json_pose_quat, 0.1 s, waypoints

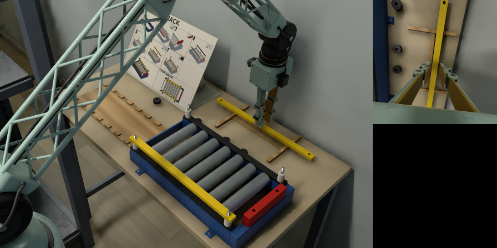R 919 -61 58, 0 0 -100, 100 0 0, 32. Camera -42 -694 990, 52 55 -65, 73 -68 0
{"arm": {"position": [0.919, -0.061, 0.058], "rotation": [0.001, 0.707, 0.707, 0.002], "gripper": 0.032}}

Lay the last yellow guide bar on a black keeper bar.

{"arm": {"position": [0.920, -0.061, 0.038], "rotation": [0.004, 0.707, 0.707, 0.004]}}
